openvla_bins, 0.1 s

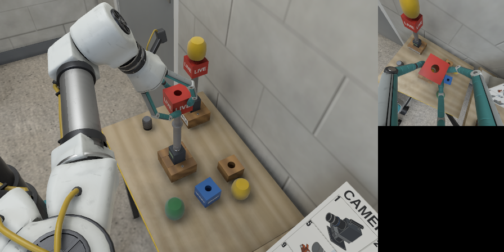R -19 -53 758, 42 35 84, 49 69 -53, 50, tips 0 -54 200, 17 10 199, -18 10 199. Camera 864, 3 -63 -77

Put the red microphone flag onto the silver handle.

128 129 129 128 128 128 50 128 128 128 128 128 128 128 128 128
